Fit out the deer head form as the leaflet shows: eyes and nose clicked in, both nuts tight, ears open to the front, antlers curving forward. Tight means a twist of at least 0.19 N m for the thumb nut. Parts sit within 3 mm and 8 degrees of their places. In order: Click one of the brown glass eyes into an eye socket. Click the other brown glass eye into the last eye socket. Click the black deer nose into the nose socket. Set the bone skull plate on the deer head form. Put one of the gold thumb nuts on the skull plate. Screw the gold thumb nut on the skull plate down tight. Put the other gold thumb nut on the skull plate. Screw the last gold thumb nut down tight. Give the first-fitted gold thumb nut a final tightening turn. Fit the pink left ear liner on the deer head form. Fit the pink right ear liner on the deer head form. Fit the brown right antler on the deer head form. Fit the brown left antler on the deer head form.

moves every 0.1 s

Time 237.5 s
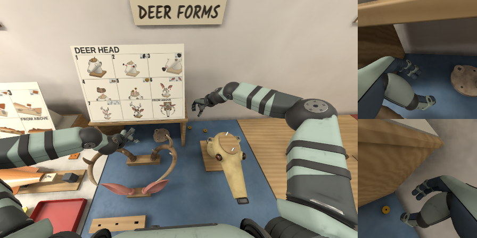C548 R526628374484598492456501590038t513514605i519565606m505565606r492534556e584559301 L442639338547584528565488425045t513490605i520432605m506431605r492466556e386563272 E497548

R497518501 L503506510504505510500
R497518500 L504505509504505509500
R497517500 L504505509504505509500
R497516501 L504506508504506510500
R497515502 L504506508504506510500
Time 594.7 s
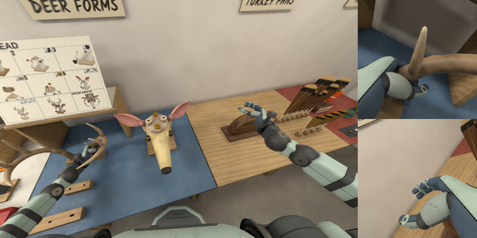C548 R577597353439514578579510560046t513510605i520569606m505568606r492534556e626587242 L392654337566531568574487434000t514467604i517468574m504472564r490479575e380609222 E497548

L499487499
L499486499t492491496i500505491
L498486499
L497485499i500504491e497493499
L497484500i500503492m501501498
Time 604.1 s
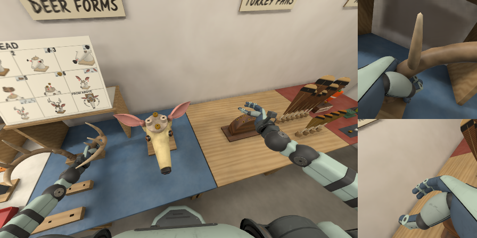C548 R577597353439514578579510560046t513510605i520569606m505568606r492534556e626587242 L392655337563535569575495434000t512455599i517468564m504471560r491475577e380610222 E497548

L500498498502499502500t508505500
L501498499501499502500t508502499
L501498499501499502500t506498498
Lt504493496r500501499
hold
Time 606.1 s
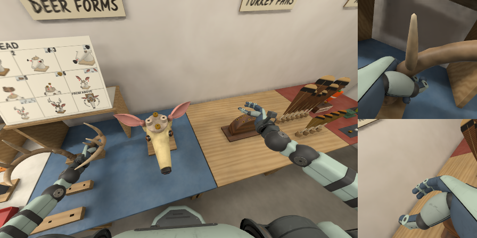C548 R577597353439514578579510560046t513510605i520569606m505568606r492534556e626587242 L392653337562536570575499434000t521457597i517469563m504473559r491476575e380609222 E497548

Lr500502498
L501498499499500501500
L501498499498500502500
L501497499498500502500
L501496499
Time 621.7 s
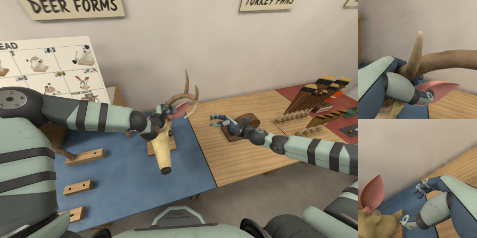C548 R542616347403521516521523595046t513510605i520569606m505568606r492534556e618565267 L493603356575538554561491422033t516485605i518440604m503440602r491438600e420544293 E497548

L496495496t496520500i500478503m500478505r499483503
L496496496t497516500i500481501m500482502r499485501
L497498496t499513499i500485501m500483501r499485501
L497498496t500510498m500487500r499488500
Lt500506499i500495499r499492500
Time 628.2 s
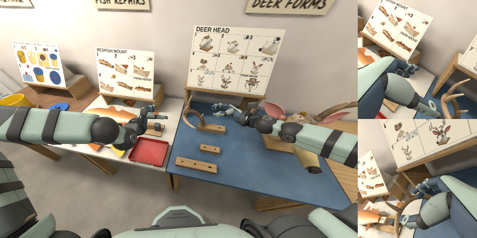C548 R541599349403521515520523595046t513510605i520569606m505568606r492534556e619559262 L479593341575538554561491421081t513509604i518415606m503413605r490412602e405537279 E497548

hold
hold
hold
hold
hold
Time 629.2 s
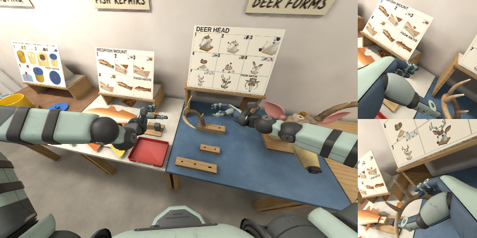C548 R541599349403521515520523595065t512500605i519579606m505577606r491534574e619559263 L479594342575538554561491421081t513509604i518415606m503413605r490412602e405537279 E497548

Rt500486498i498512498m498516499r498550537
Ri499507498r499547519
Rt500497499i500504499r499531503
Rr500515498
Ri500501500
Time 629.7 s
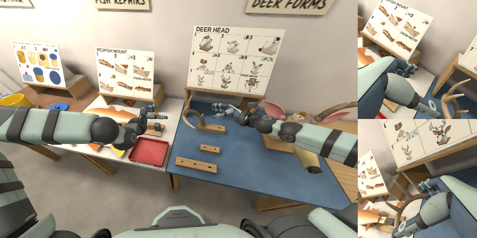C548 R541599349403521515520523595081t512490603i518589604m503589605r490587603e619559263 L479594342575538554561491421081t513509604i518415606m503413605r490412602e405537279 E497548

R499501499500502499500
R500503500501504499500
R500507502501506498500
R500511503501509496500
R500513503502512495500
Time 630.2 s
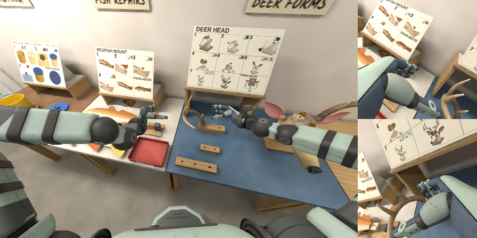C548 R542603351407525526531521593081t512490603i518589604m503589605r490590602e618559264 L479594342575538554561491421081t513509604i518415606m503413605r490412602e405537279 E497548

R501515503502513495500
R501516502502514495500
R502516503502514495500
R501516503502514495500
R500516504502514495500
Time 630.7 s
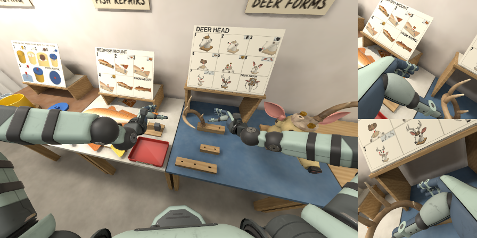C548 R543612354418531549555514583081t512490603i518589604m503589605r490590602e615559271 L479594342575538554561491421081t513509604i518415606m503413605r490412602e405537279 E497548

R500519505502515495500
R500522506502515495500
R500527507502514494500
R499531508503514494500
R499533509502514495500
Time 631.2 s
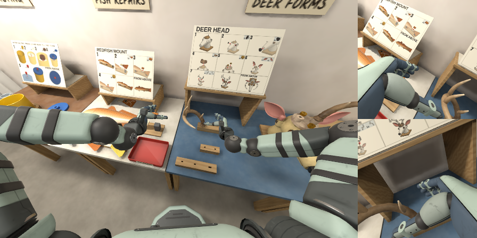C548 R544626359437537569575505566081t512490603i518589604m503589605r490590602e605563287 L479594342575538554561491421081t513509604i518415606m503413605r490412602e405537279 E497548

R499532510502514495500
R497530512502511496500
R494530514501507498500
R493527515501503499500
R494524515
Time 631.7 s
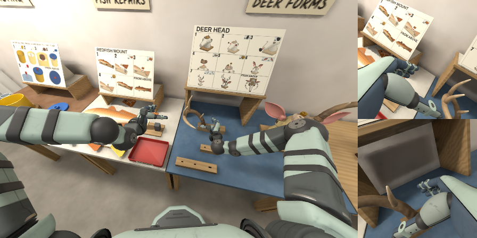C548 R542642367449538577583500555081t512490603i518589604m503589605r490590602e592575299 L479594341575538554561491421081t513509604i518415606m503413605r490412602e405537279 E497548

R495519513
R496514509
R498507503
R499502500
hold
hold
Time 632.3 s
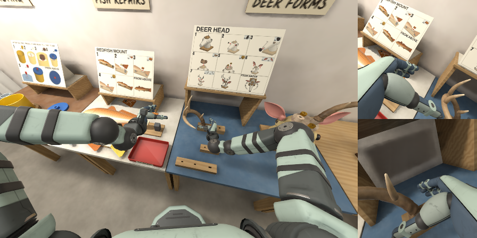C548 R541647370449538577583500555081t512490603i518589604m503589605r490590602e589581301 L479594341575538554561491421081t513509604i518415606m503413605r490412602e405537279 E497548

R498500501
R497502505
R495504509
R494505512
R492507515
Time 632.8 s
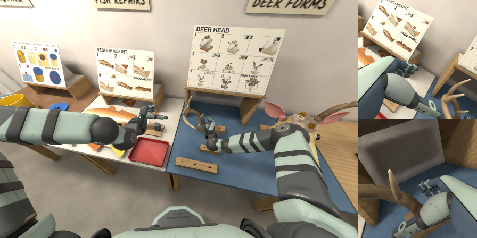C548 R539649374449538577583500556081t512490603i518589604m503589605r490590602e588584301 L479594341575538554561491421081t513509604i518415606m503413605r490412602e405537279 E497548

R492507517500501500500
R492507517
R492507516
R493507515
R493506514
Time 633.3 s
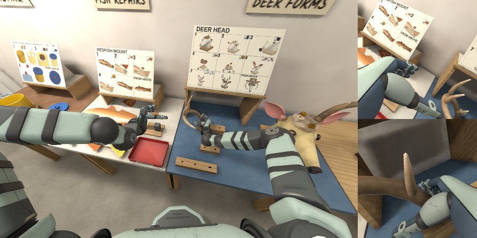C548 R535653383449538578584500555081t512490603i518589604m503589605r490590602e583591303 L479594341575538554561491421081t513509604i518415606m503413605r490412602e405537279 E497548

R495505511
R496503507
R498501503
hold
hold
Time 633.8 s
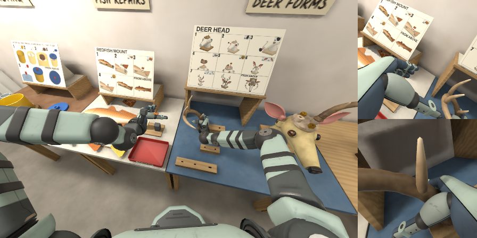C548 R533655387449538578584500555081t512490603i518589604m503589605r490590602e580593304 L479594341575538554561491421081t513509604i518415606m503413605r490412602e405537279 E497548

hold
Rm500488501r500491501
Ri501491503m500485501r499485503
Ri501485504m499487501r497485502
Ri503485503m499485499r497485501
Ri502485502m500486498r499485500
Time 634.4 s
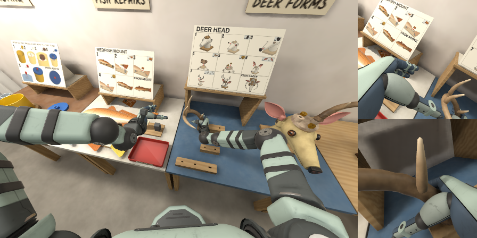C548 R533655387449538578584500555070t512490603i520574608m502570606r487571604e580593304 L479594341575538554561491421081t513509604i518415606m503413605r490412602e405537279 E497548

Ri502485501m501486497r501486499
Ri500485500m501486496r502486498
Ri499485499m501487495r502486497
Ri498485498m501487495r501487496
Ri498486497m501488494r501487495
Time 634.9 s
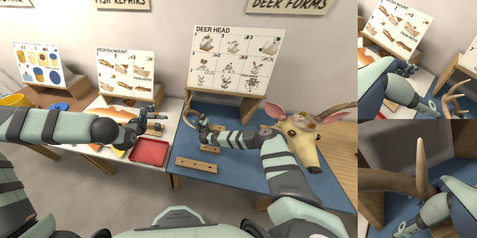C548 R533655387449538578584500555050t513490603i520554608m504551600r489551601e580593304 L479594341575538554561491421081t513509604i518415606m503413605r490412602e405537279 E497548

Ri498487496m500489493r501488494
Ri499491497m500489492r502488493
Ri499493497m500490492r502489492
Ri499495497m500491491r502490492
Rm500492491r501490491
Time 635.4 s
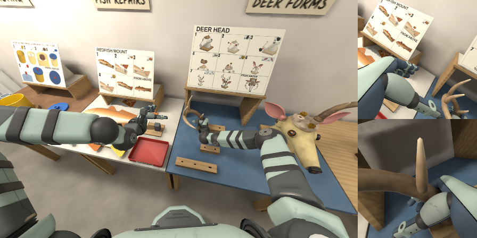C548 R533655387449538578584500555033t513490603i517538602m504533587r492531589e580593304 L479594341575538554561491421081t513509604i518415606m503413605r490412602e405537279 E497548

Ri500497498m500492490r501491491
R500500498i500497497m500493490r501492490
Rm500494490r501493490
R499499498i499498497m500496491r501494489
Ri499497497m500498493r501495489
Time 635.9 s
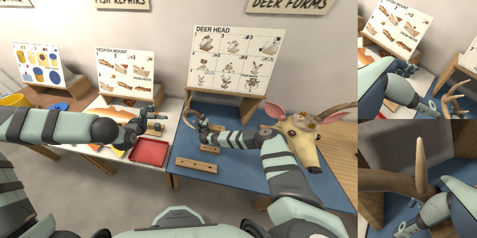C549 R533655387449538578584499555026t512490603i517534598m504523572r493520574e579593303 L479594341575538554561491421081t513509604i518415606m503413605r490412602e405537279 E497548

R498499498i500497496m500500494r502495489
Ri500497496m500501495r502496489
Ri500497496m500502496r501497490
R497499497i500497496m500502496r501499493
Ri499498496m500502496
Ri499498496m501502496
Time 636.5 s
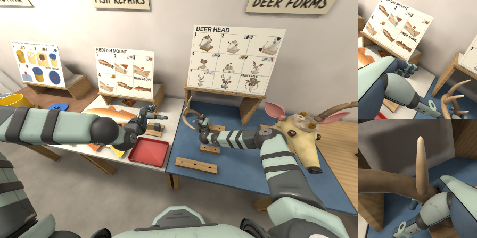C549 R533655387449538577583499555025t512489603i516528591m504525564r494518563e579593303 L479594341575538554561491421081t513509604i518415606m503413605r490412602e405537278 E497548

R497500497i499498496m501502496
Ri500498496m501502496
Ri500499496m501502495
Ri500499496
Ri500499496
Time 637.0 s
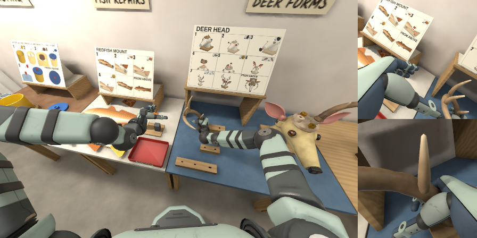C549 R533655388449538577583499555024t512489603i516526584m505527562r495518563e579593303 L479594341575538554561491421081t513509604i518415606m503413605r490412602e405537278 E497548

Ri500499496
R498499496i500499496
Rt502509501i500500496
Rt503518502i500500496r500498497
Rt504528503i500500496
Rt502529502i500500496
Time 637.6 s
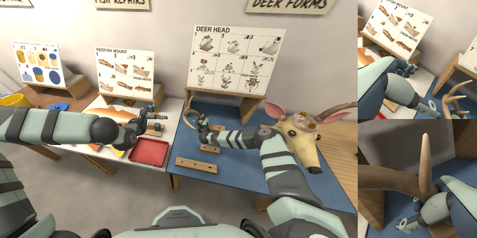C549 R533655387449538577583499555008t515505605i516525576m505527562r494518563e579593303 L479594341575538554561491421081t513509604i518415606m503413605r490412602e405537278 E497548

Rt499521501i500500496
Rt498509500i500500496
Rt499502500i500500495m500501497r500498496
Rt501501500
Rt501501500i500500495m500501498
Rt501501500i500500495m500502498
hold
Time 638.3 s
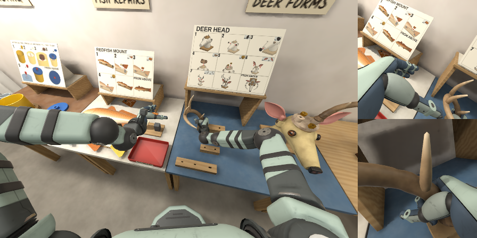C549 R533655387449538577583498556000t515517607i516526569m505528562r494518563e579593303 L479594341575538554561491421081t513509604i518415606m503413605r490412602e405537278 E497548

hold
hold
R498499496499501502500
hold
R498499497498501501500
hold
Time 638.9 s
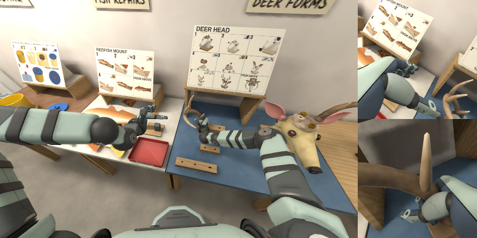C549 R533655388449539577583499556000t515517607i516526567m505528562r494518562e579593303 L479594341575538554561491421081t513509604i518415606m503413605r490412602e405537278 E497548

hold
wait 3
R499499496500500501500
R499499497500500500500
R499498497500500499500
R500498498500500499500
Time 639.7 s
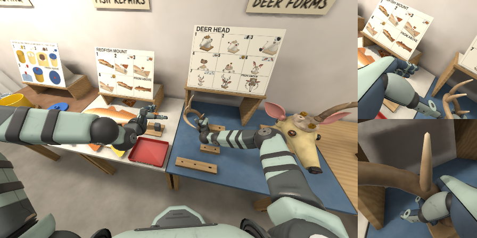C549 R533655388449539576582497557000t515517607i516526567m505528562r494518562e579593304 L479594341575538554561491421081t513509604i518415606m503413605r490412602e405537278 E497548

R500497498i500501496
R500495497 L500499498
R500494497i500501496
R500494498i500502496
R501493497i501502497
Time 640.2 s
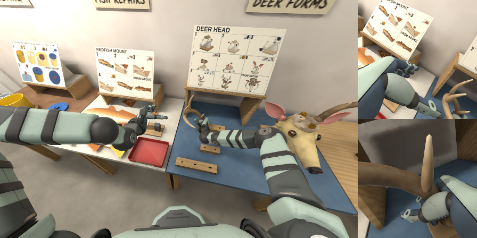C549 R533655387448539576582497557000t515517607i516528563m505529562r494517561e579592303 L479594341575538554561490421081t513509604i518415606m503413605r490412602e405537278 E497548

R501492497i501502497
Ri501502496
hold
hold
hold
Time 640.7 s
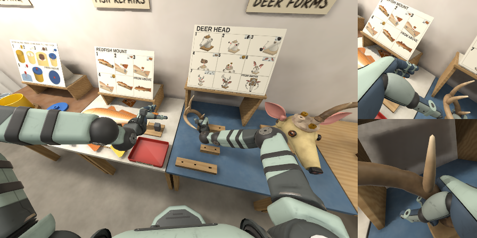C549 R532654387448539576582497557000t515518607i516529562m505529561r494517561e579592303 L478594341575538554561490421081t513509604i518415606m503413605r490412602e405537278 E497548

R502494498499500500500m500501497
R501494498498500500500
R501495499497501500500m500501496
R501495499497501500500
R501495499498500500500
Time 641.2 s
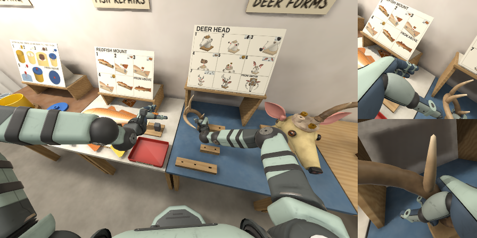C549 R532655387448541575581497558000t515518607i516529562m505529561r494517561e580592303 L479594341575538554561491421081t513509604i518415606m503413605r490412602e405537278 E497548

hold
hold
hold
R501494498499500500500
R501494498499499500500
R501494498500498501500
